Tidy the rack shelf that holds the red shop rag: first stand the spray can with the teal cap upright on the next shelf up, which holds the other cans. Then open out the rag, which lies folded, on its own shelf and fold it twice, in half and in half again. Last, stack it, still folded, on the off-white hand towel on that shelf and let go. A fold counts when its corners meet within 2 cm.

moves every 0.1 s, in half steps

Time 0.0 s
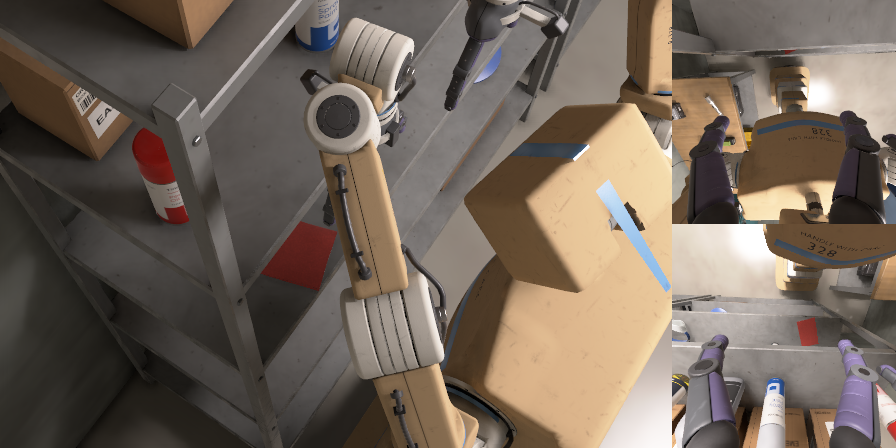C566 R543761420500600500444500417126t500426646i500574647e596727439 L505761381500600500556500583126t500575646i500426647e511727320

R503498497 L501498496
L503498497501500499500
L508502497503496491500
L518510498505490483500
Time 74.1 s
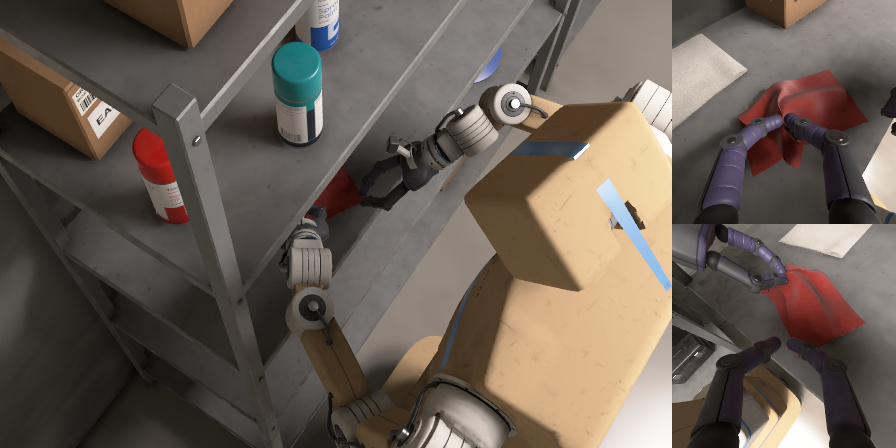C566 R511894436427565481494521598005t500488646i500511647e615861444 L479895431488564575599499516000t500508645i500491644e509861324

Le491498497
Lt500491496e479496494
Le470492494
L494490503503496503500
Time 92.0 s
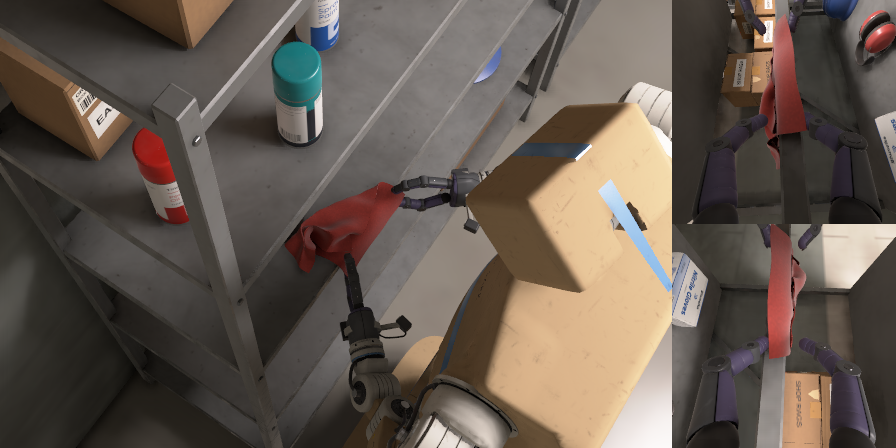C566 R527908442401503490497400500032t500476646i500525647e632861432 L503909408482502598501600498035t500525646i500474646e512866300

Rt500506500i500494500 Lt500495500i500505500
Rt500506500i500494500 Lt500495500i500505500
Rt500506500i500494500 Lt500495500i500505500
Rt500506500i500494500 Lt500495500i500505500
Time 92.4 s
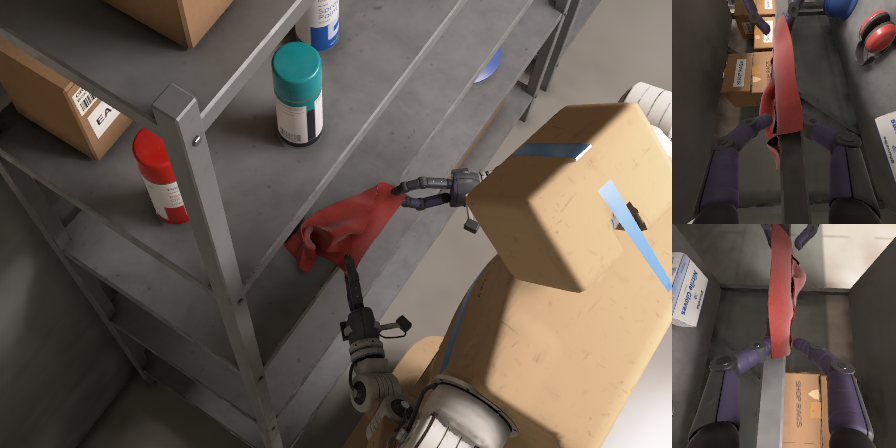C566 R527908442401503490497400500018t500483646i500518647e632861432 L503909408482502598501600498023t500519646i500480646e512866300

Rt500506500i500494500 Lt500495500i500505500
Rt500506500i500494500 Lt500495500i500505500
Rt500506500i500493500 Lt500495500i500505500
Rt500506500i500493500 Lt500495500i500505500
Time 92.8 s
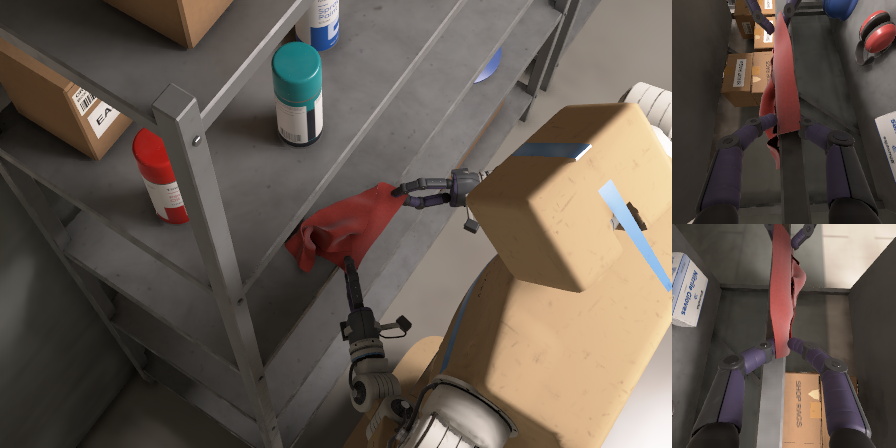C566 R527908442401503490497400500003t500491646i500511647e632861432 L503909408482502598501600498011t500513646i500485647e512866300

Rt500506499i500493499 Lt500495500i500505500
Rt500506499i500493499 Lt500495500i500505500
Rt500507499i500492499 Lt500495500i500505500
Rt500506497i500489495 Lt500495500i500505500
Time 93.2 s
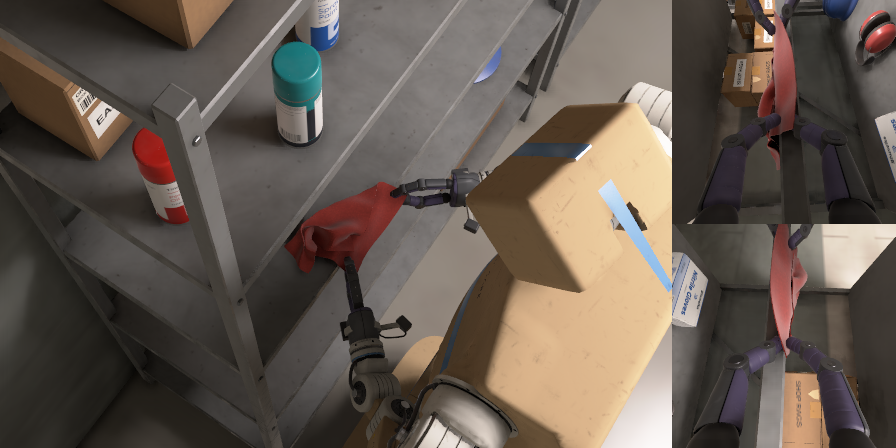C566 R527908442401502490497400500000t500493648i500510649e632861432 L503909408482502598501600498002t500507647i500489647e512866300

Rt500517491i500474486 Lt500494500i500506500
Rt500527484i500461474 Lt500494499i500507499
Rt500530482i500458471 Lt500496498i500504498
Lt500486493i500520491
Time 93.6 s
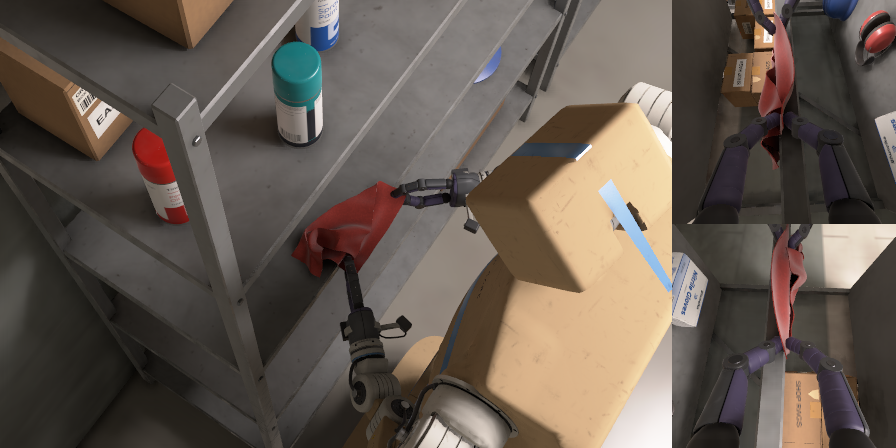C566 R527908442401503490497400500000t500493647i500509648e632861432 L503909408482502598501600498001t500507648i500489648e512866300

Lt500476487i500533481
Lt500470481i500541472
hold
hold
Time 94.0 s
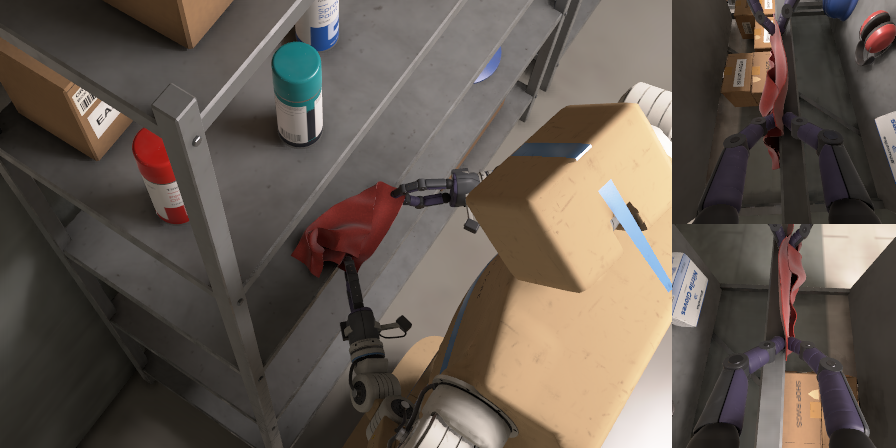C566 R527908442401503490497400500000t500493647i500508648e632861432 L503909408482502598501600498000t500506647i500490648e512866300

hold
hold
hold
hold
hold
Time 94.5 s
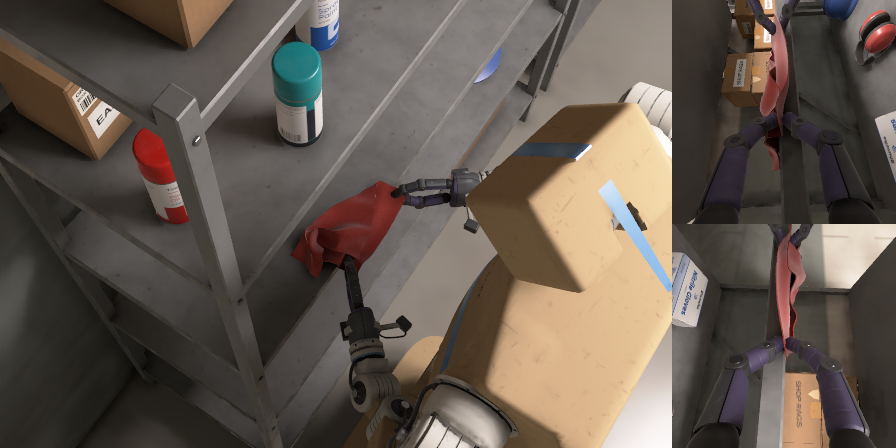C566 R527908442401503490497400500000t500493647i500508648e632861432 L503909408482502598501600498000t500506647i500490648e512866300

hold
hold
hold
hold
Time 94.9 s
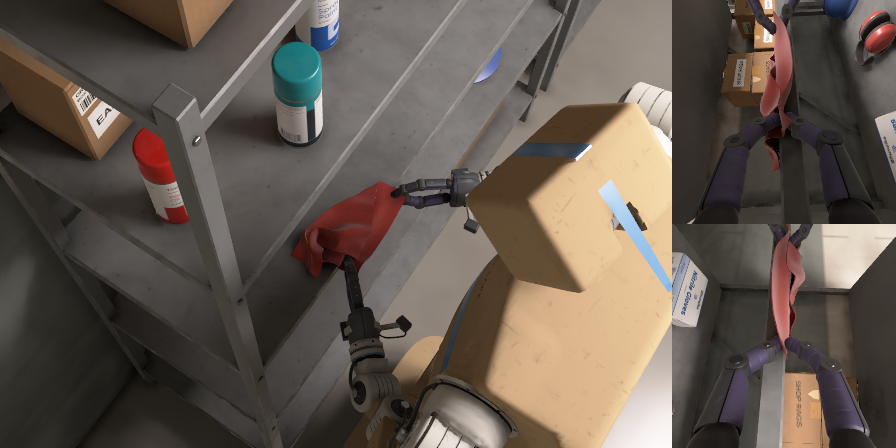C566 R527908442401502490498400500000t500492647i500508648e632861432 L503909408482502598501600498000t500506647i500490648e512866300

Ri500460472
hold
hold
hold
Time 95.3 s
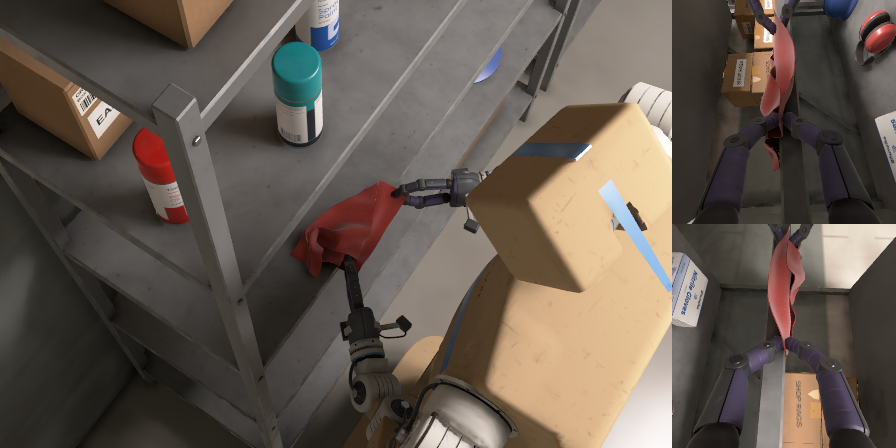C566 R527908442401502490497400500000t500493647i500507647e632861432 L503909408482502598501600498000t500506647i500490648e512866300

hold
hold
R500498497500500500500t500530481
R497496492
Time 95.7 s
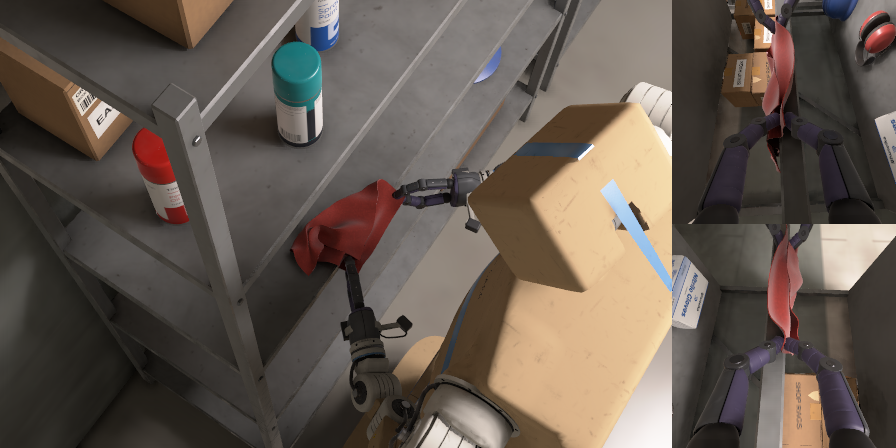C566 R527908442401502489498400501000t500493647i500506646e631861432 L503909408482502598500600498000t500506647i500490648e513866300

Ri500462474
hold
hold
hold
hold
